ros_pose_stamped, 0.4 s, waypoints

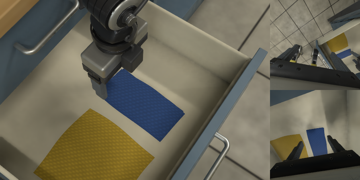R 323 -398 603, 0 0 -100, -74 -68 0, 82. L 400 -56 788, 0 0 -100, 0 -100 0, 110. Camera 344 -72 1218, -7 -42 -90, -99 16 0
right_pose: {position: {x: 0.3230, y: -0.3975, z: 0.6025}, orientation: {x: -0.915, y: 0.403, z: -0.002, w: 0.000}}
right_gripper: {position: 0.0817}
left_pose: {position: {x: 0.3996, y: -0.0563, z: 0.7880}, orientation: {x: 1.000, y: 0.001, z: 0.000, w: 0.000}}
left_gripper: {position: 0.1100}

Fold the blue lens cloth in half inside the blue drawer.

right_pose: {position: {x: 0.3082, y: -0.3655, z: 0.6701}, orientation: {x: -0.915, y: 0.403, z: 0.002, w: 0.000}}
right_gripper: {position: 0.1097}
left_pose: {position: {x: 0.3996, y: -0.0562, z: 0.7881}, orientation: {x: 1.000, y: 0.000, z: 0.000, w: 0.000}}
